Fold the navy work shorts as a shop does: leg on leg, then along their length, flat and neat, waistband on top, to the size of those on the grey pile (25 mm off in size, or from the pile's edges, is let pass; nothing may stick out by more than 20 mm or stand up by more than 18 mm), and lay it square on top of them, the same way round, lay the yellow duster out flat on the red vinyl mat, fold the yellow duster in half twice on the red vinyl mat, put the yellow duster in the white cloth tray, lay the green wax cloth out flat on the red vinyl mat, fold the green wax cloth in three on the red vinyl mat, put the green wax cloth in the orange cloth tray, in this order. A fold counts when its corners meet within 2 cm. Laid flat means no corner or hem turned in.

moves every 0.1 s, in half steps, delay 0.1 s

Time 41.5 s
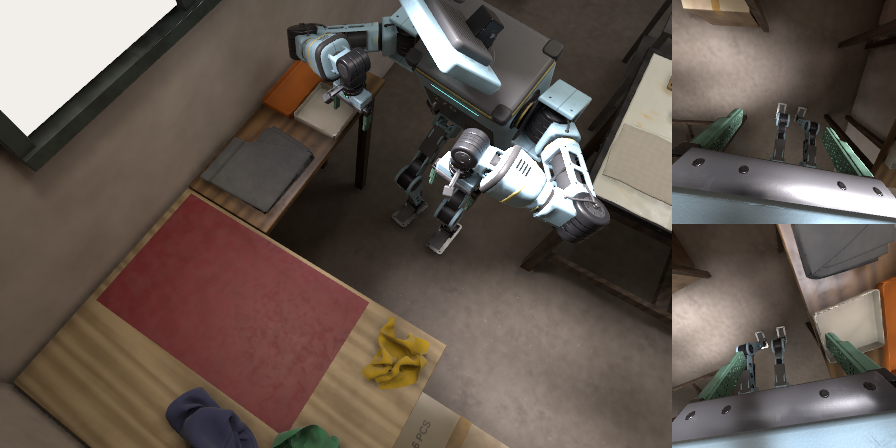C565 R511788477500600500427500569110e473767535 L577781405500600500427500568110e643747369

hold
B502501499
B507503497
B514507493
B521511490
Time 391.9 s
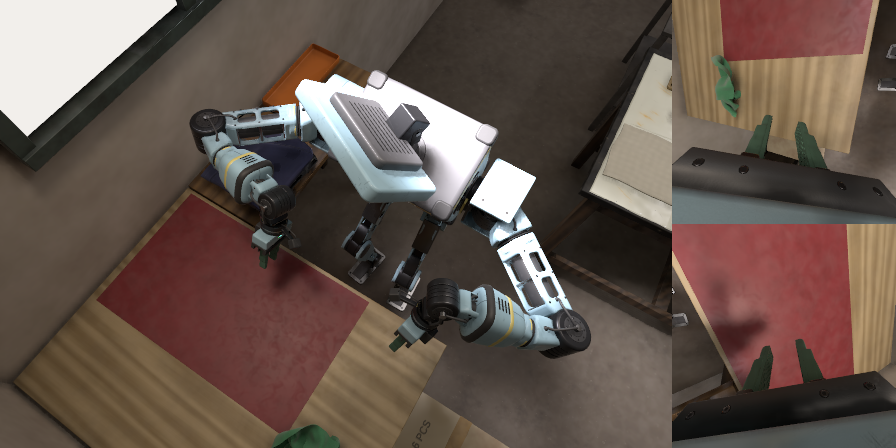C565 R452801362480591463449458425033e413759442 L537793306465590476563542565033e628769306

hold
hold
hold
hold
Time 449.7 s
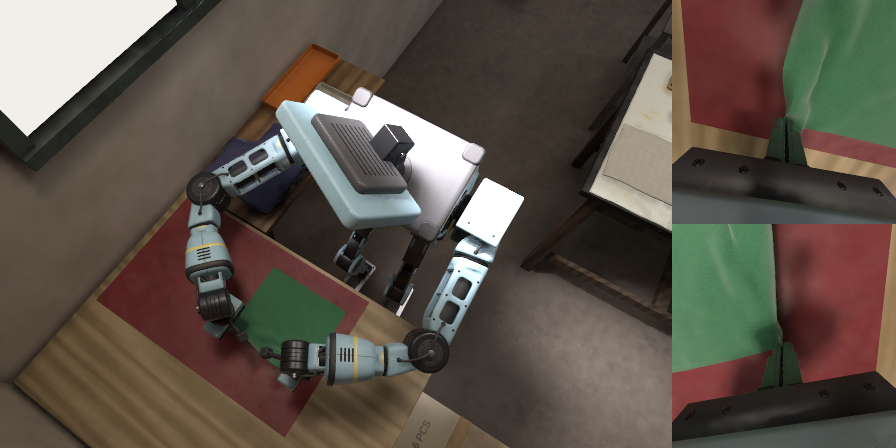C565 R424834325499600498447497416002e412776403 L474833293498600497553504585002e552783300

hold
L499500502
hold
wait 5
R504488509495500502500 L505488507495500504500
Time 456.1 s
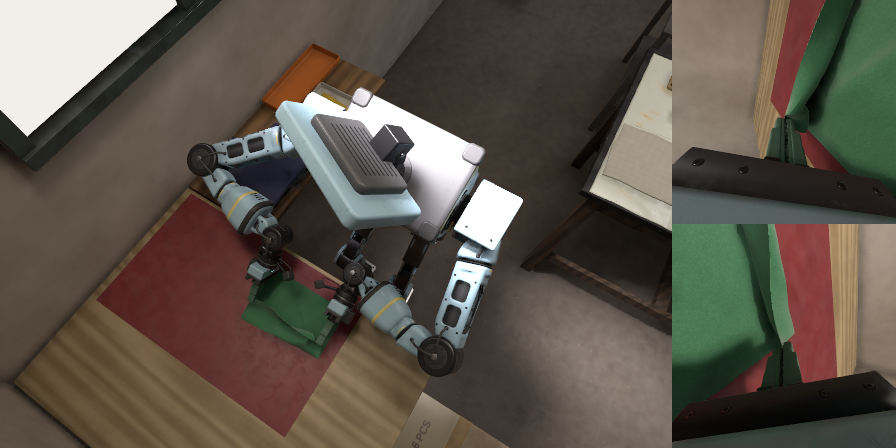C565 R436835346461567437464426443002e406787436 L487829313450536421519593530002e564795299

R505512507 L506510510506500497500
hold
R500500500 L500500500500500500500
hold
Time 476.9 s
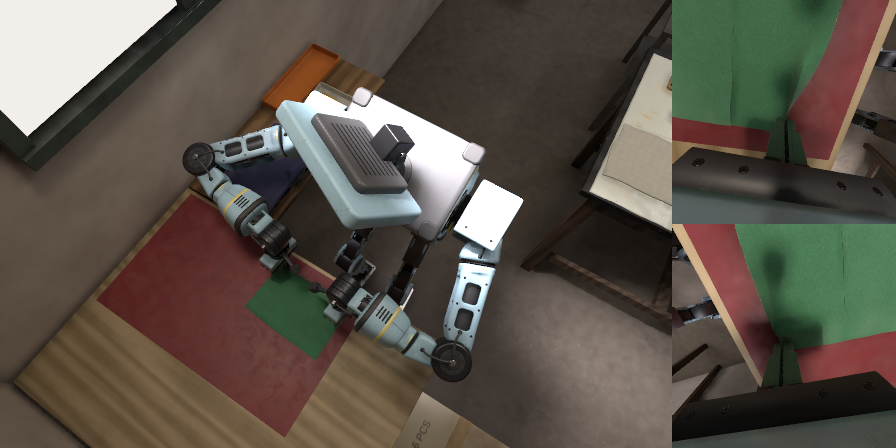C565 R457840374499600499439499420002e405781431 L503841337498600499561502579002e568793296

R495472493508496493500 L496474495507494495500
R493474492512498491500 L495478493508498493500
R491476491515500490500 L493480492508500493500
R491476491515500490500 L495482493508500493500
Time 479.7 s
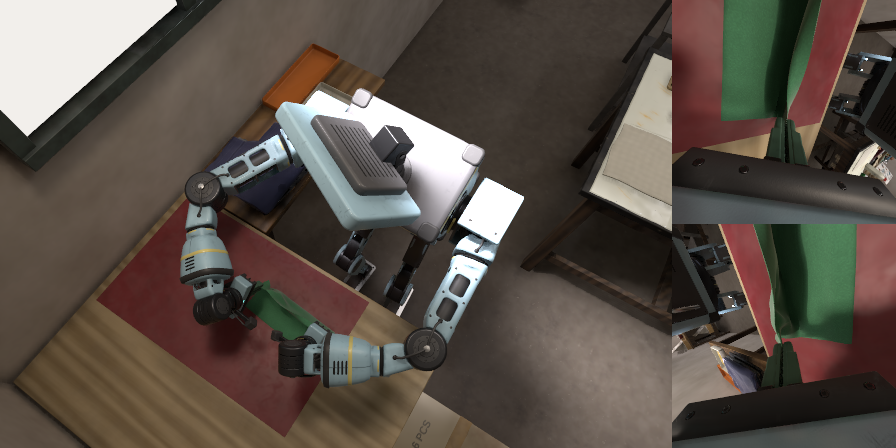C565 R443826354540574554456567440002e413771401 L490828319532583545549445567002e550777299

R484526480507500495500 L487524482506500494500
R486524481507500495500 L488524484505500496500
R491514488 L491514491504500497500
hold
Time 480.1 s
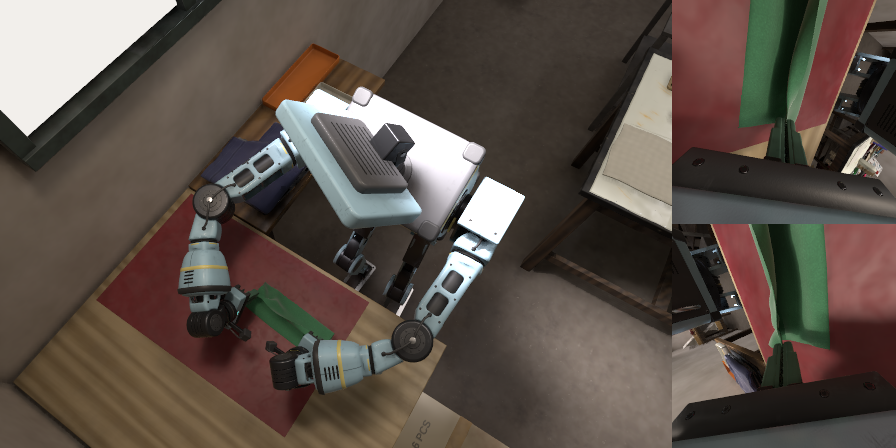C565 R439831350543569558459572444002e418773393 L488833315535580549547440565002e543779304

hold
hold
R494510494 L497506496e500510496
R487518490e505510487 L495514493
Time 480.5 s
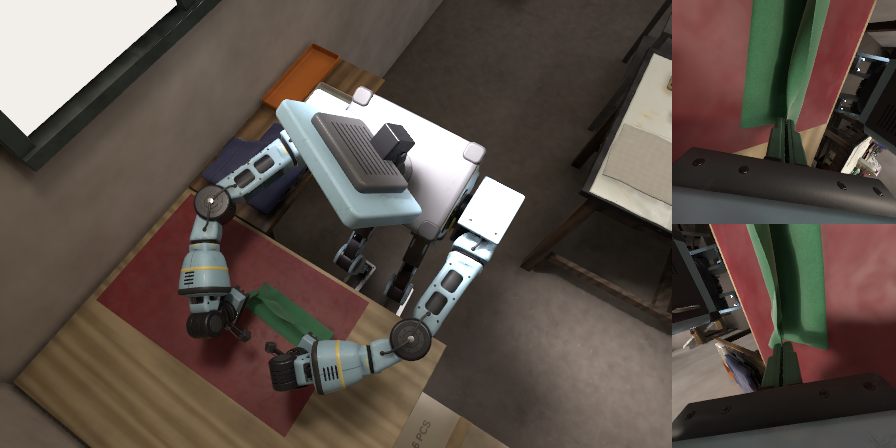C565 R439831349542570558459572444002e419773392 L487833315535580549547440564002e542779305

R485522489 L496516491
R486516488e515498481 L494508490
R491516495 L497510496
hold
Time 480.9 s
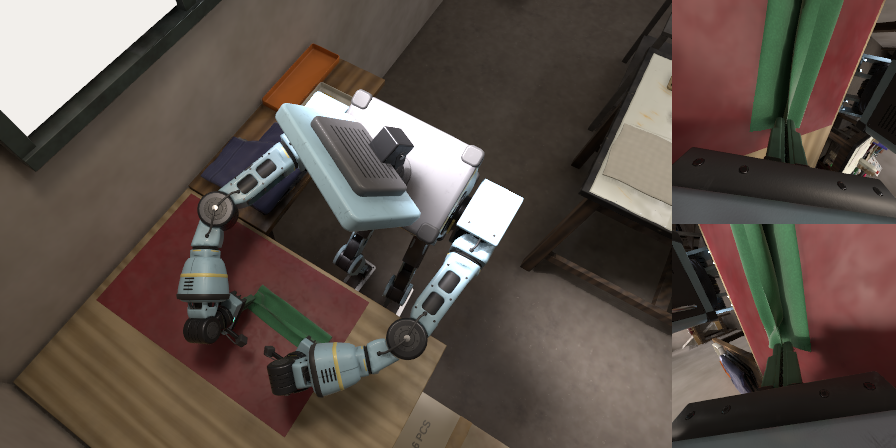C565 R436836347543569558459572444002e421775389 L486836313535580549547440564002e541781306

hold
hold
R507494508501500498500 L504496505501500498500
R512488516 L509490509504500497500
R513486518503500499500 L509488512504500497500
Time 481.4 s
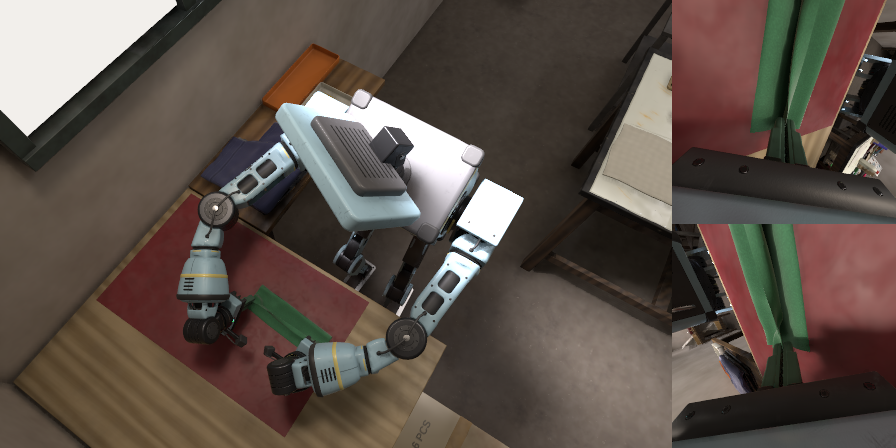C565 R437835348543569558459572444002e421775389 L487836313536579549547439564002e541781306

R514488517 L507488513504500497500
R508492511 L505494507
R503498504501500498500
hold
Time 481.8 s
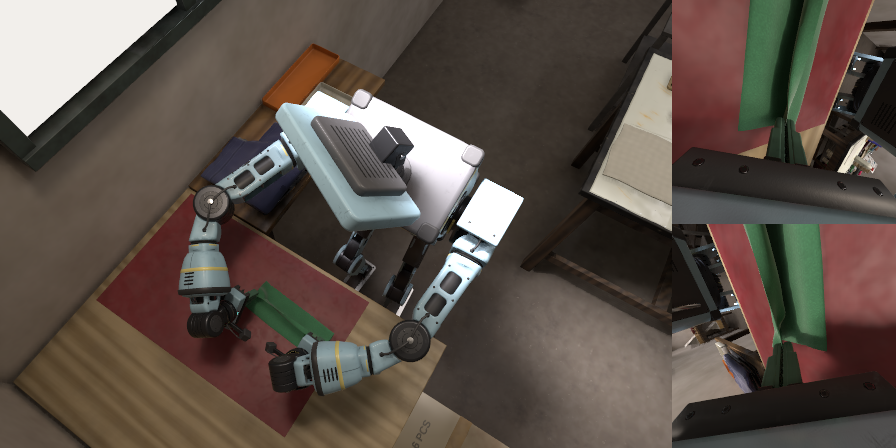C565 R439833351543569559459573445002e418773393 L488834316537578551546437563002e542781305

hold
hold
R501496503500500500514 L501496503500500500514
R503492504499500502518 L504494505500500500518
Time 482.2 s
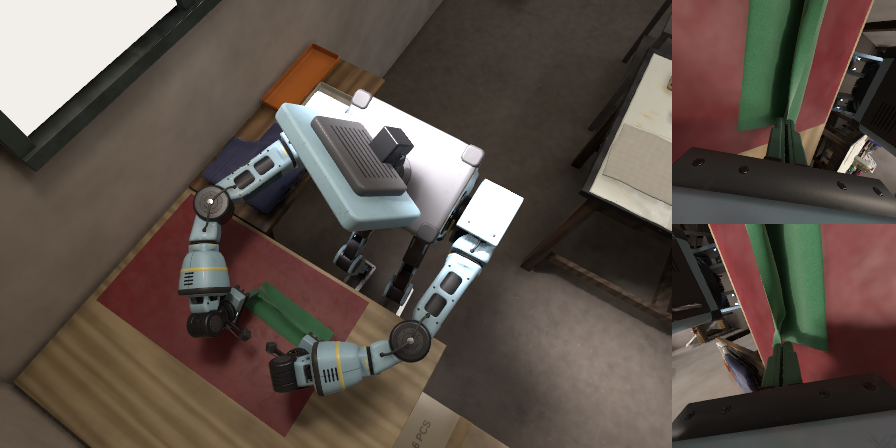C565 R439833351543568559460573445002e418774392 L488834316537578551546437563002e542781304

R503490504497500501500 L504492505e506490494
R503492502496500503510 L503492504500500500507
R498494495492500507500 L497494496496500503500
R489496487488500509507 L491496488492500507506
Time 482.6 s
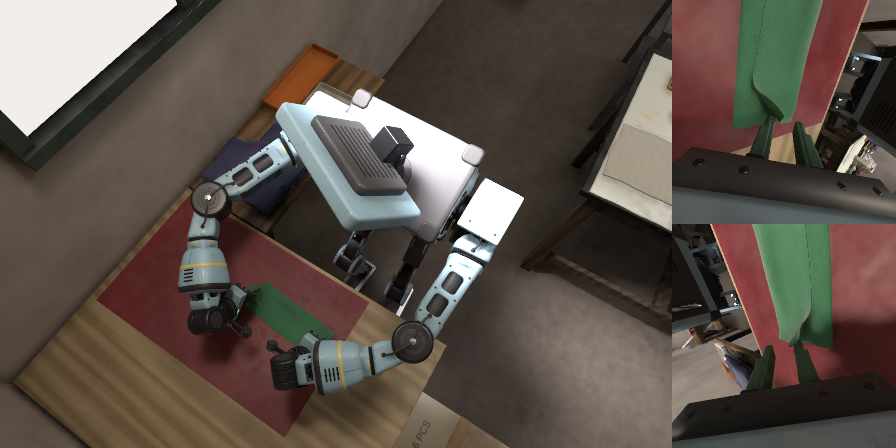C565 R440831352542571557458571443026e416772394 L489832317537578551546438563027e544779303

R486496483484500512500 L486494483489500508500
R487496482482500513500 L487494482488500509500
R487496482478500515500e489476515 L487494482484500512500
R487498482477500517500 L486494481482500513500
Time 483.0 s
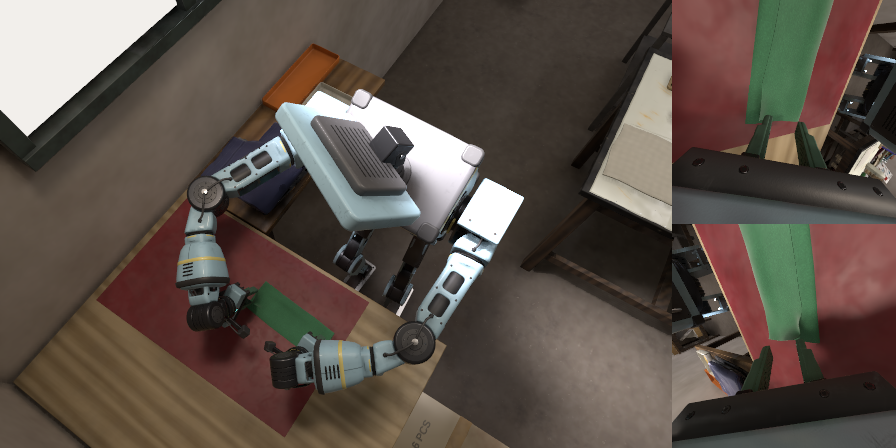C565 R437830348535581548453559435033e415769396 L486831313531585543550447568033e544777302

R487498482476500519500 L486496481481500514500
R487502482477500517500 L487498482482500515500
R491498488484500512500 L491496488488500509500
hold
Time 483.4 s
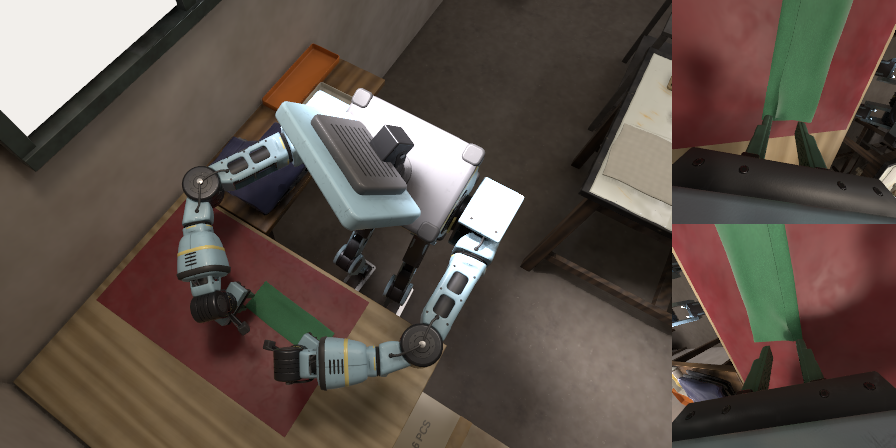C565 R434830344524591533446540426033e412765401 L483830309522592531554462575033e547774300

hold
hold
R507500504497500501500 L509510517489500508500
R512502507494500503504 L515520534481500514500
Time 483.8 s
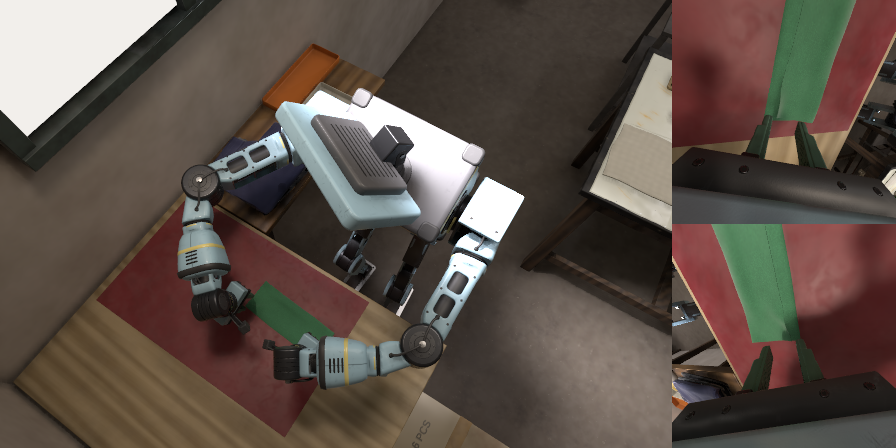C565 R434830344523592531446539425033e412764401 L483831309521593529555464576033e547773300

R513500510493500505500 L520524543477500517500e544496474
R513500510492500507500e491488516 L517522539479500518500
R513500510492500507500 L511520518487500511500
R512500507493500505500 L503516495
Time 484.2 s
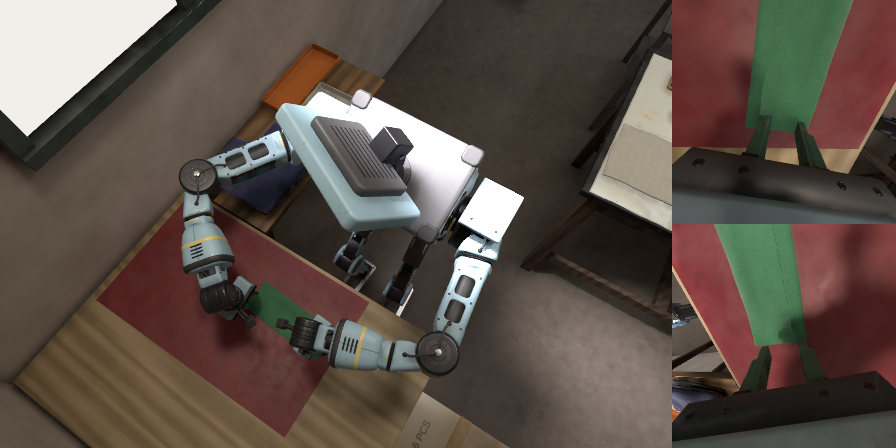C565 R437830346519595526444532423037e410763405 L487836317509599513558484580033e556773295

R509504508493500505500 L501518487
R511502509493500505500 L501516487
R511500509493500505503 L501512489
R511500509493500505500 L499508493
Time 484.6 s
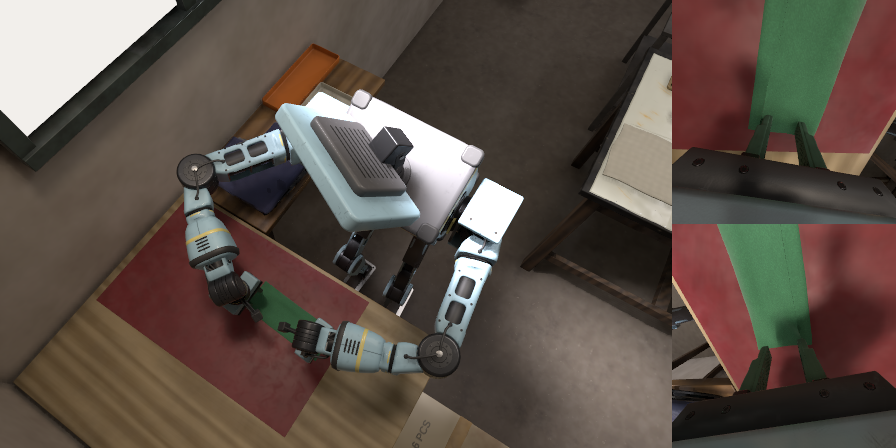C565 R440831348515597520443525422037e409762408 L487839315509599513558484580033e557775295

R512500507493500505497 L499504497
R512502507493500505500
R511502509493500505500 L501502498
R511500509493500505500 L501500498
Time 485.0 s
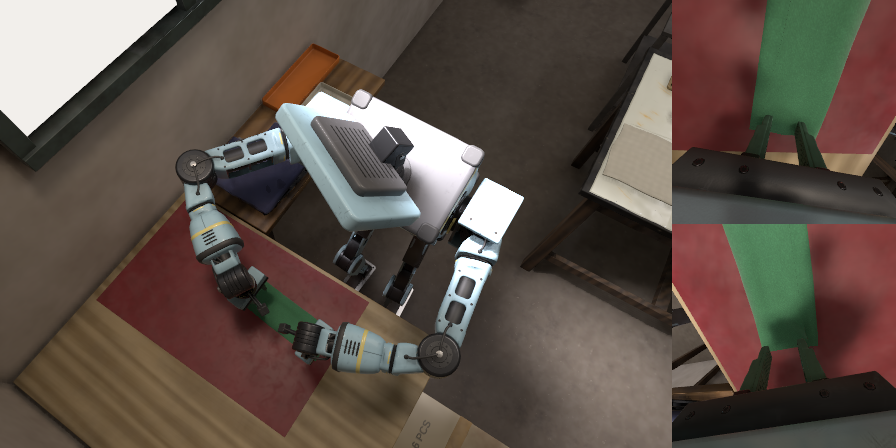C565 R442831349511598514442518420037e407761411 L487840314509599513558484580032e558775295

R511500509493500505500 L500490500
R511500509493500505500 L501478503500500500503
R511500509493500505500 L503474511495500504500
R511500509492500507503 L504480521492500507503
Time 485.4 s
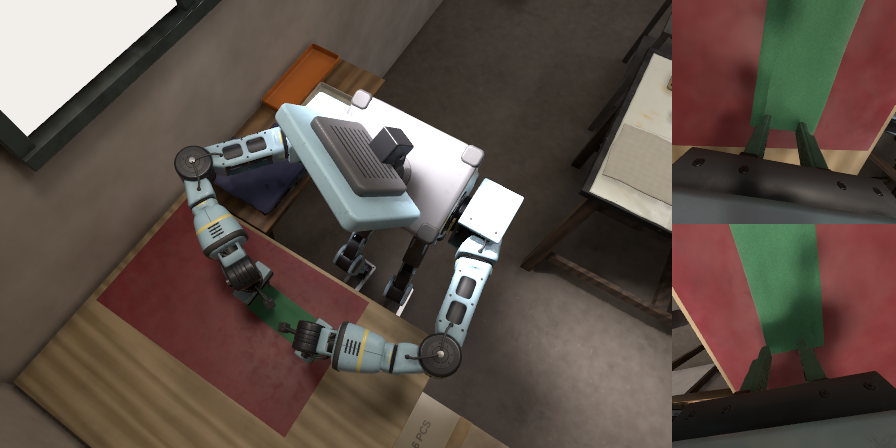C565 R445831351507599508442511419037e407760414 L487837314508599512558485580035e558774294

R514502508492500507500 L505482524489500508500
R514502508493500505504 L505482524489500508503
R511500509493500505500e499490506 L505484524489500508500
R509498508493500505500 L505486524490500506500
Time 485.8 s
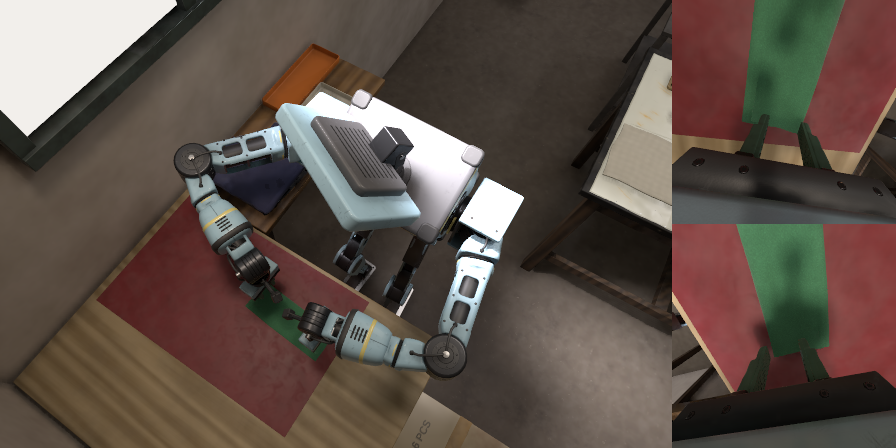C565 R448831353502600502441503419041e406760415 L488833320503600504559495581041e560771293

R507500504 L503490515495500504500
L502496505499500502500
R500500500
hold
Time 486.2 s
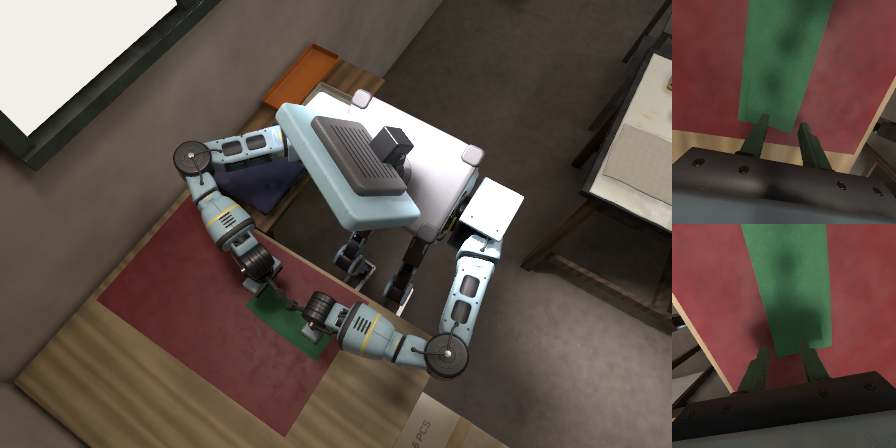C565 R449831354501600500441500419041e406759416 L489831322500600500559500581041e560770293

L499502497
L497508489507500495500
L495514481513500489500
L492516477516500488500
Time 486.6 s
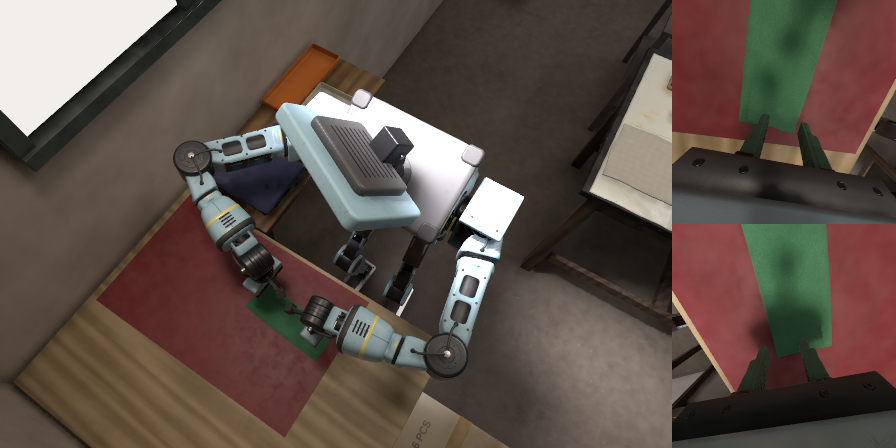C565 R449831354501600500441500419041e406759416 L489832321503600504559495581041e560770293

L494518478515500490500
L497520485510500494500
L498522492504500497500e495504504
L498522495
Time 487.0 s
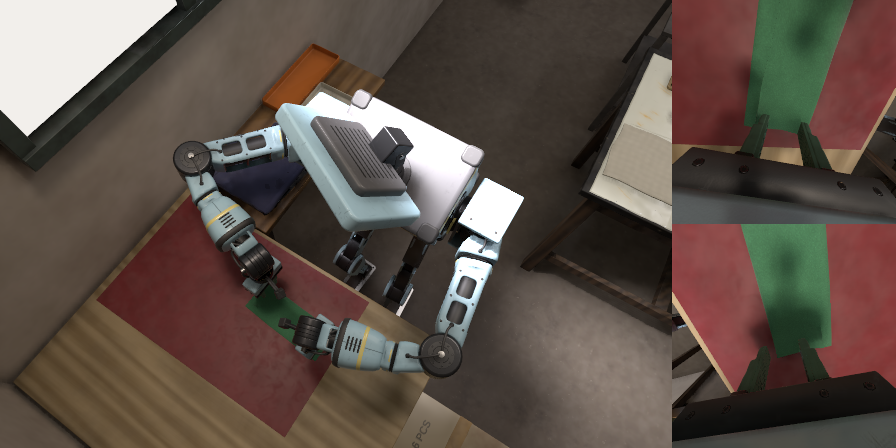C565 R449831354501600500441500419041e406759416 L487836317509599513558484580041e558774294

L498520495
L500514496
L499502493
L500502491
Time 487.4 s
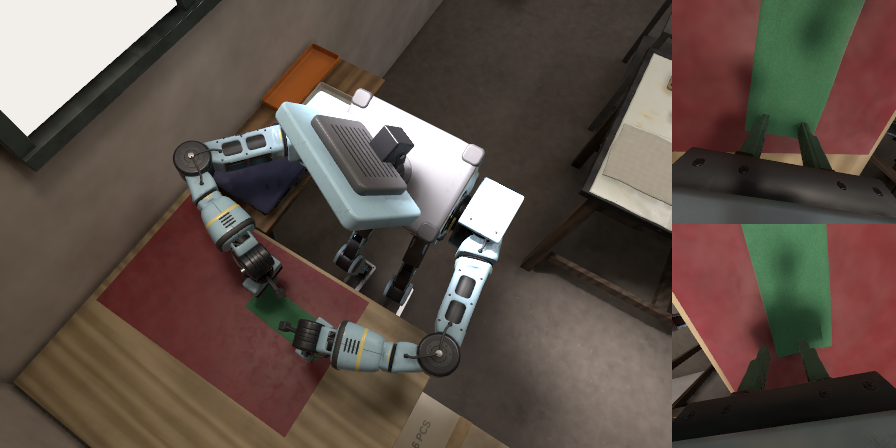C565 R449831354501600500441500419041e406758416 L487839316509599513558484580041e557775295

R500500500 L500502491
L499502493
L499500493
hold
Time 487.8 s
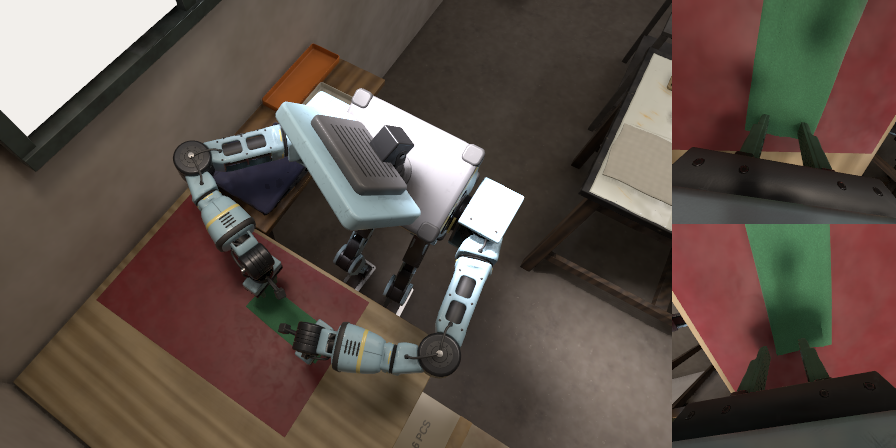C565 R449831354501600500441500419041e406758416 L487839314509599513558484580041e558775295

L499498497
L500488500
L501474503499500502500
L504470518493500505500
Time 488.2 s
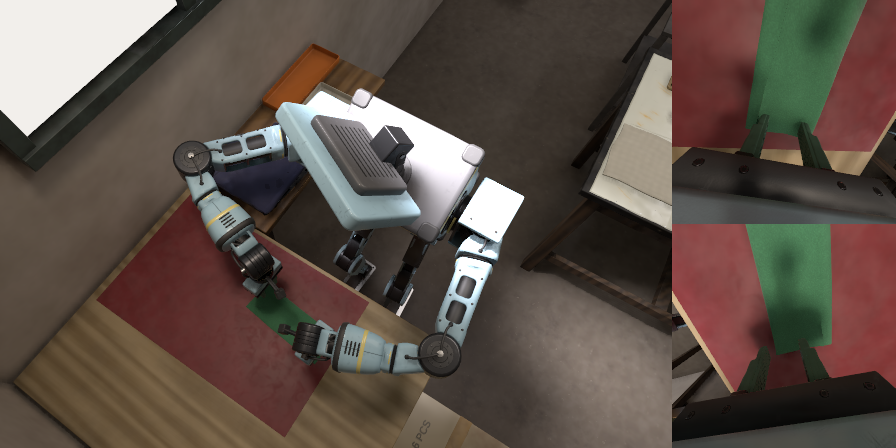C565 R449831354501600500441500419041e406758416 L487838314509599513558484580041e558774295

L508476534486500508500
L510478540484500512500
L508478539486500513500
L505488524492500507500
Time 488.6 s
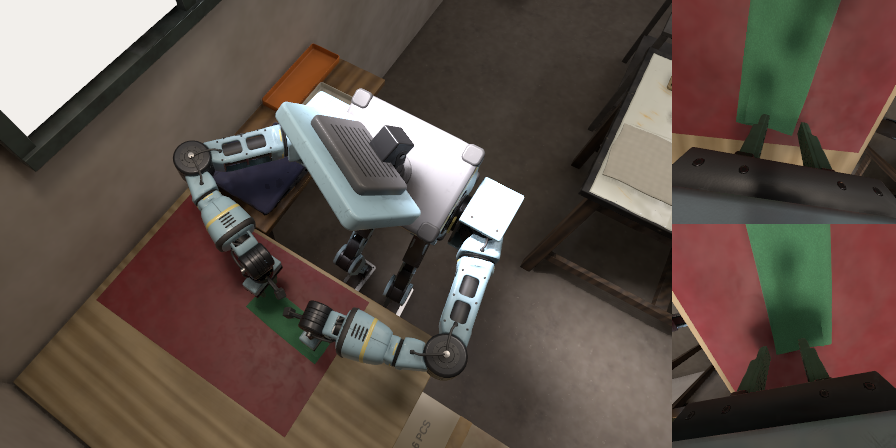C565 R449831354501600500441500419041e406758416 L489832321502600503559497581041e560771293

hold
L500500500
hold
hold
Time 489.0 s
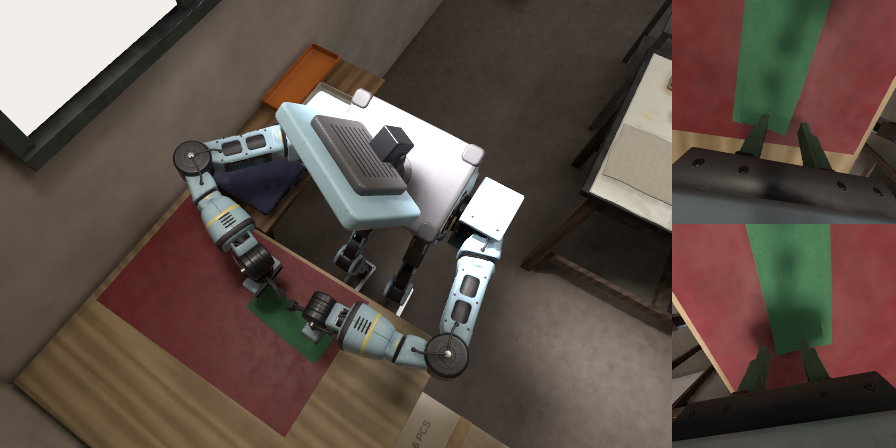C565 R449831354501600500441500419041e406758416 L489831323500600501559500581041e560770293

hold
R503512499499502502500 L499512497497502501500
R508526498498506503500 L500526496496504503500
R510532499 L501532498497506501500e501510498
R508528498497504501500 L501530498499506502500
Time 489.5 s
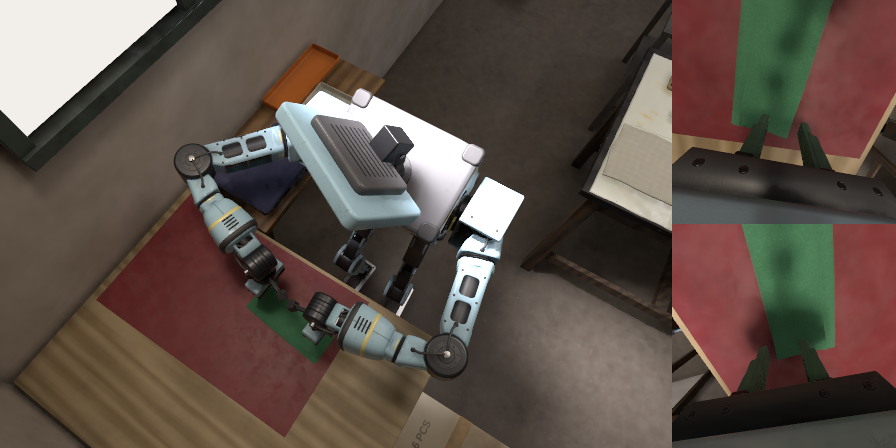C565 R450835354499600499439499421041e406760415 L489835322499600499560502580041e560771293

R505522498497504501500 L501524498
R503518499 L499518497
R500520500 L500520500
R500518500 L499518502
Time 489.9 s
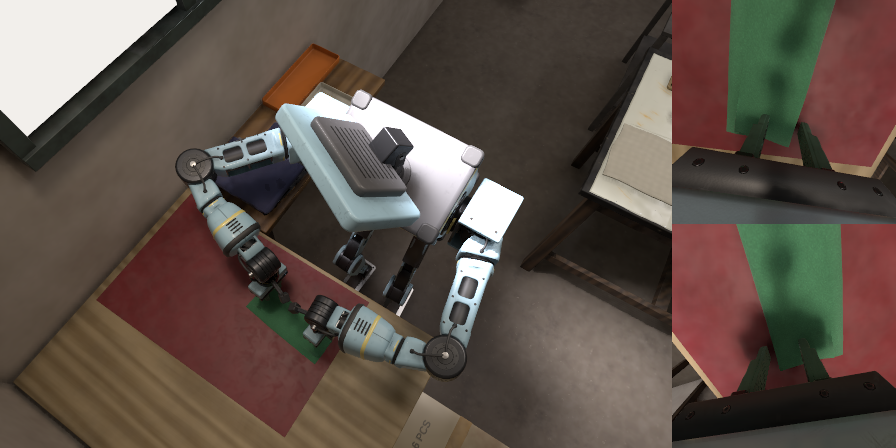C565 R451839354499600498438498422041e406763414 L489840322498600499562502578041e561773293

R500510500 L500510500
R500504500500500500496 L500506500500500500496
R498504499
R497504498501500498495 L499506497500500500495
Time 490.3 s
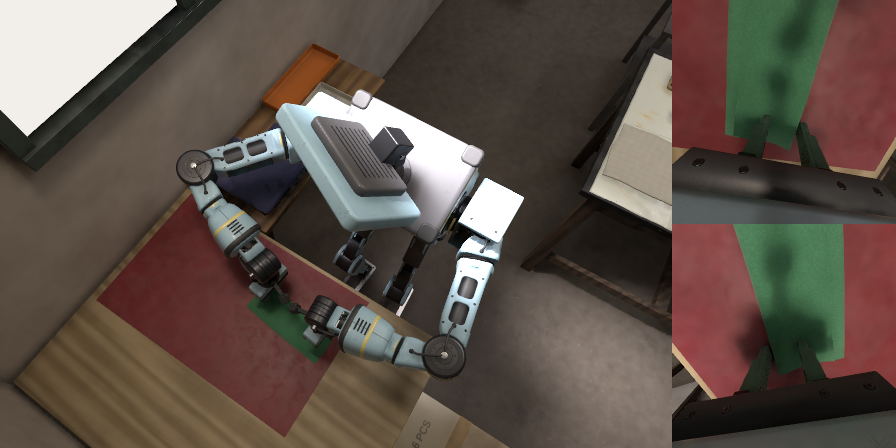C565 R451841353498600497438497422037e406764413 L489841322498600498562503578037e560774293

R497504498 L497506496
R497504498500500500496 L497506496501500498496
R496504495 L497506496
R496504495503500499496 L497506496501500498496
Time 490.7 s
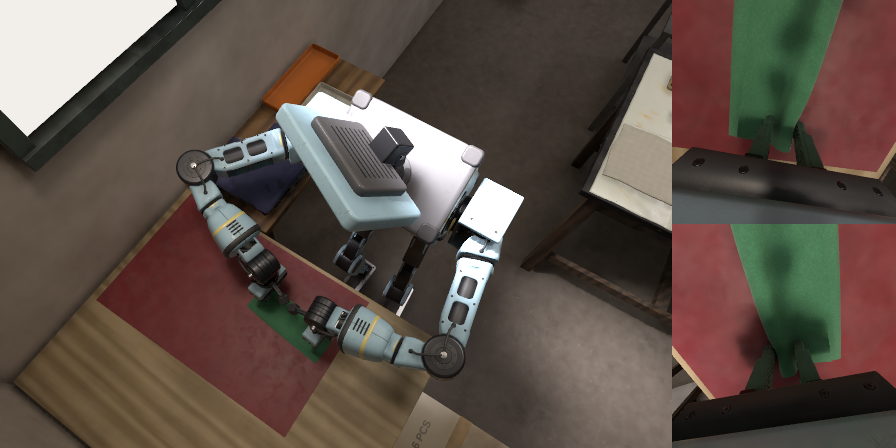C565 R450841353498600497438497422028e406764413 L489841321498600498562503578028e560774293

R496504495
R497504496500500500496 L497506496502500501496
R496504495 L497506494
hold
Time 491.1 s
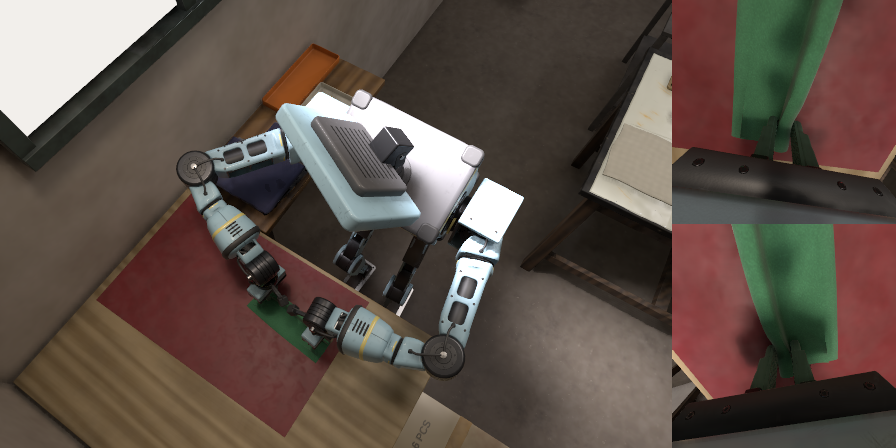C565 R449841352498600498438497422019e407764413 L488841320498600498562503578020e560774293

R497504498 L499506497
hold
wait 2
R498502499493500505503 L501504498493500505503
R498500499484500512506e498492508 L501500498484500512506
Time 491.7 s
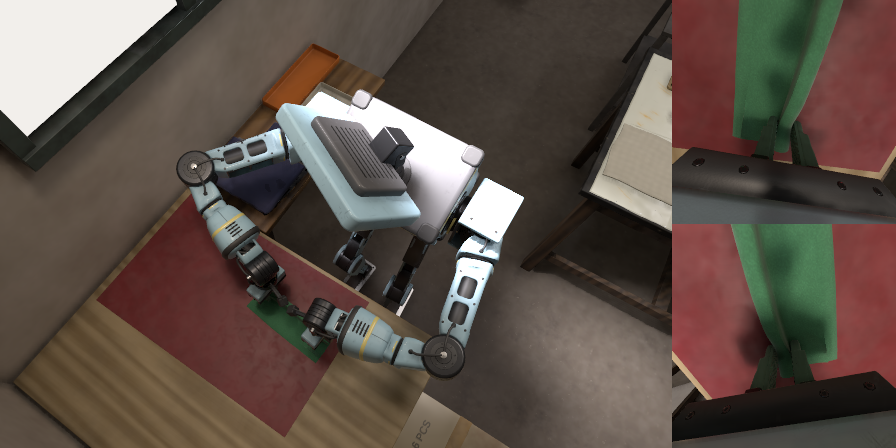C565 R449841352498600498438497422019e407764413 L488841320498600498562503578020e560774293

R498496499481500514500 L501498498481500514500
R498496499482500515500 L502496501480500516500
R498496499481500517500 L501496498480500516500
R498496499478500520500 L501496498479500518500
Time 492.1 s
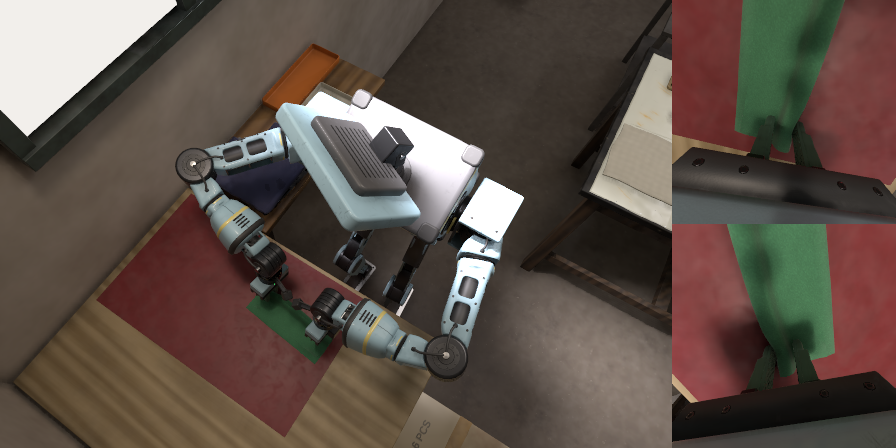C565 R449840351488598485439481423025e406763414 L488840320488598484561520577026e562773293

R500496500476500519500 L501496498477500517500e501492498
R500496500477500517503 L500496500477500517503
R500498500480500516500 L500498500480500516503
R502500501482500515493 L502500501482500515493
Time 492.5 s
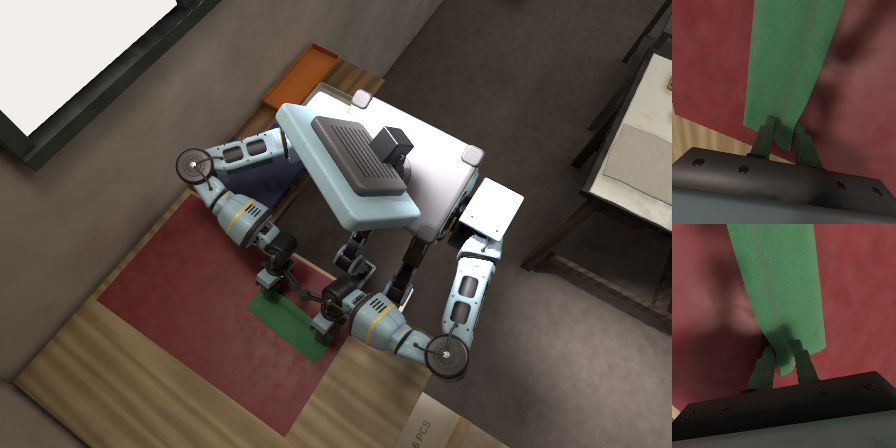C565 R449839351475591468443459428028e406765415 L488839320475591468557541572029e562772292

R502502501483500514500 L502500501483500514500
R500500500484500512500 L502502501484500512500
R502500501489500508500e503504495 L499500502491500509500
hold
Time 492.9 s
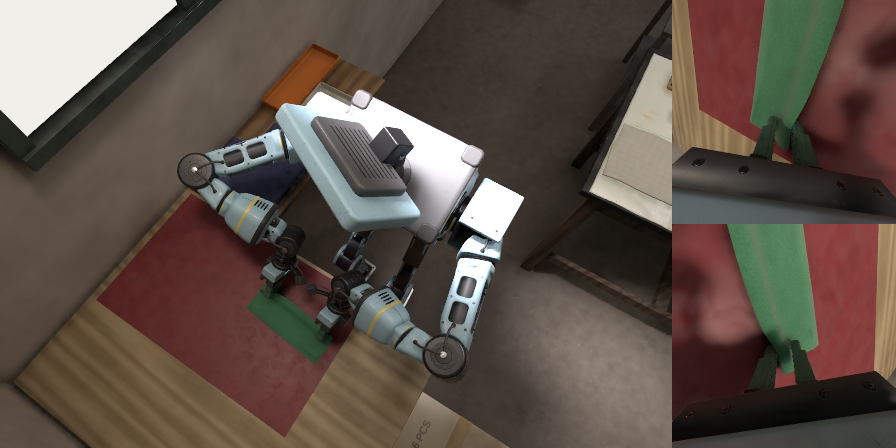C565 R449838352466583456448444435021e406768415 L488838320465583456551556565021e561773293

hold
hold
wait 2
R500504500503500499496 L502502501500500500496
R501506503502500501492 L501504503500500500492
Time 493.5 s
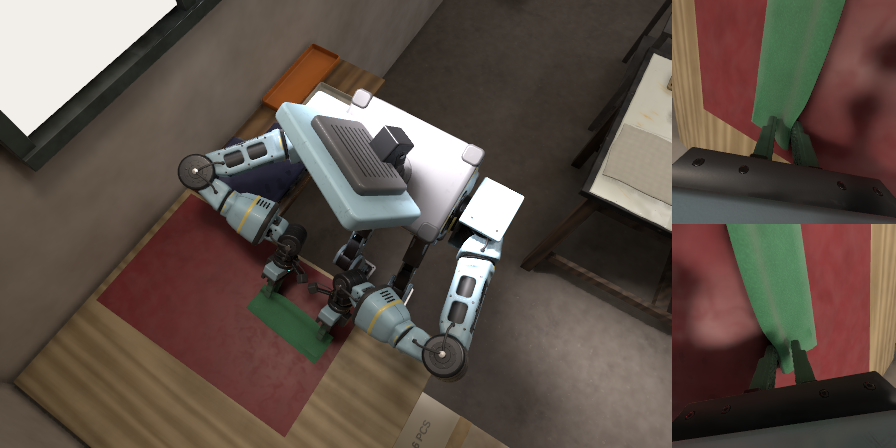C565 R449838352465582455449442436021e406768414 L488838320464582455551557564020e561773293

R501506503500500500500 L501504503
R503504504500500500496 L503504502500500500496
R504506505 L503504502
R503504502501500498497 L502502501500500500497
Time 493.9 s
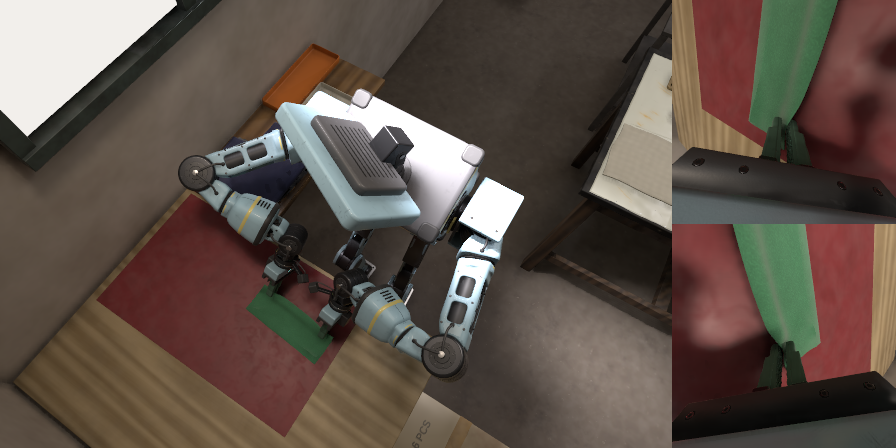C565 R450839352464582455449442436008e407768414 L489839321464582455551558564009e561774293

R505504503 L503504504
R501502503500500500500 L503504504
R503504504 L503504502
R503506504 L503504504
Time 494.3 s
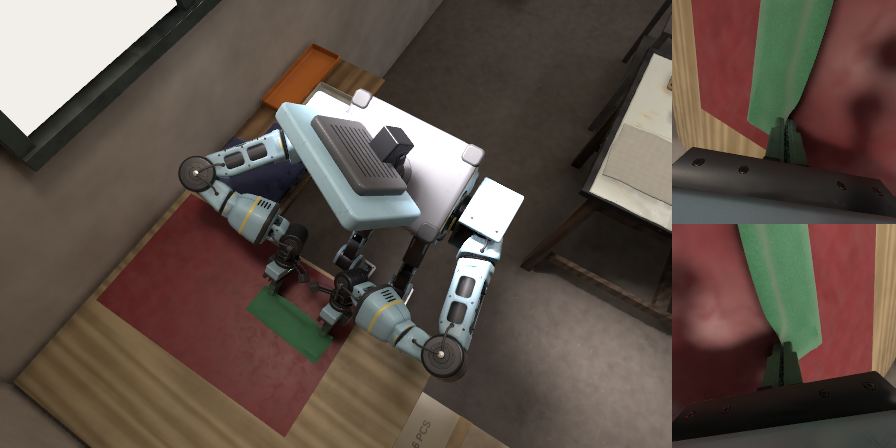C565 R450840353464582455449442436002e407769414 L489840321464582455550558564003e561774293

hold
hold
R499492502496500503500 L503490499497500501500
R498476499493500505500 L502474497493500505500
R495462493488500509500 L495462493487500511500
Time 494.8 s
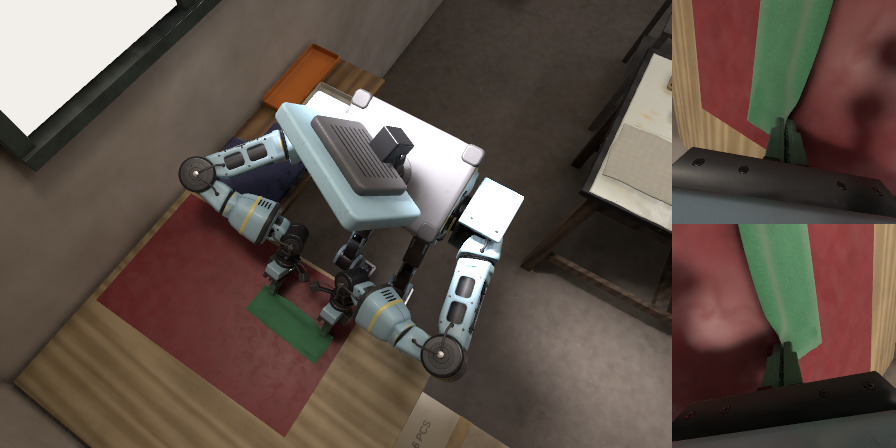C565 R450839353463581454450441437002e407769414 L490839321464581454550559563003e561774293

R492460489483500514500 L493462492483500514500
R491460488482500515500 L491462491482500515500e490480501
R490460490482500515500e502488492 L491462488482500515500
R489462487483500514500 L489462487482500513500
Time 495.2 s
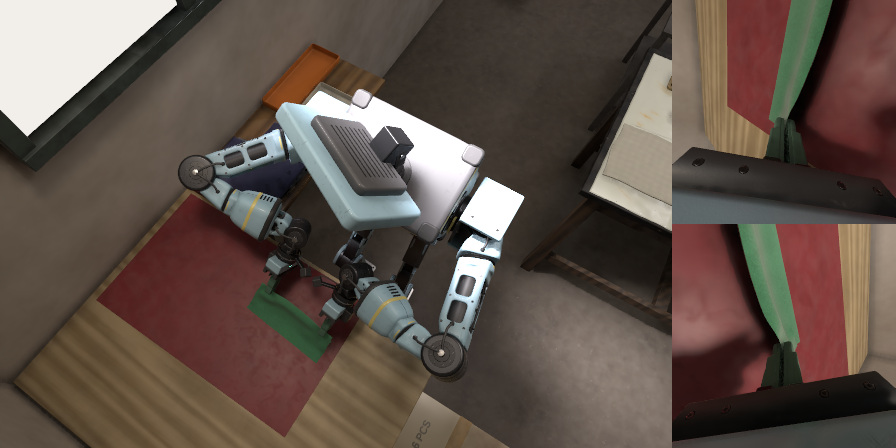C565 R449831351457571445456430444002e407768413 L488831320456571445544570556003e560770293

R490466485483500514500 L487466486483500514500
R488468484483500514500 L487468486483500514500
R486466483483500514500 L488466484483500514500
R486466483483500514500 L488466484483500514500
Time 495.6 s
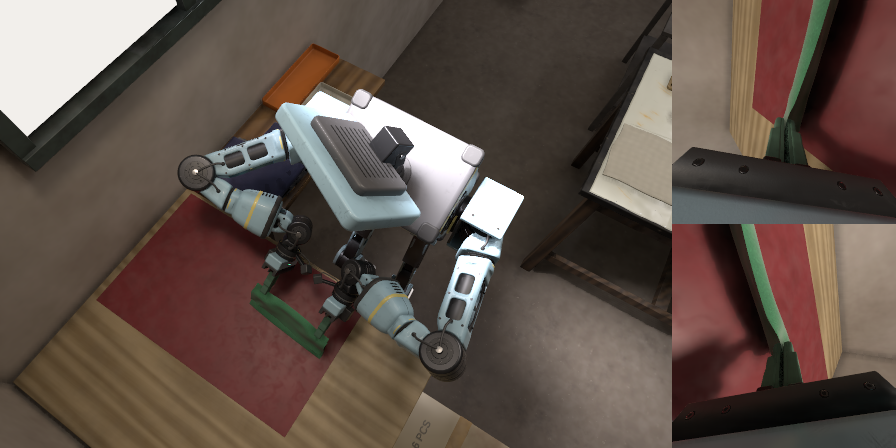C565 R446823348450559436464419454002e407766412 L486823317449558437536581546003e559767293

R490468485483500514500 L488468484484500512500
R495480493 L493480492489500508495
Re500492496
L500500500e497496501
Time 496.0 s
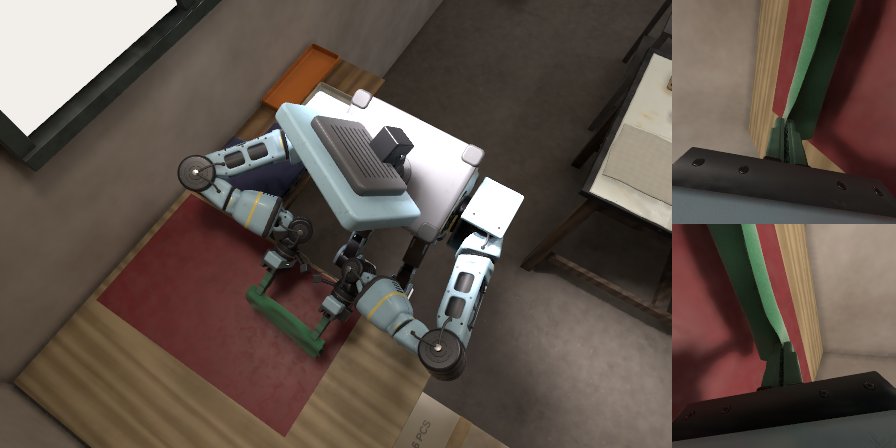C565 R444816345446547431471412463002e407765412 L484817314445547431529588537002e558765294

hold
hold
hold
R498500499
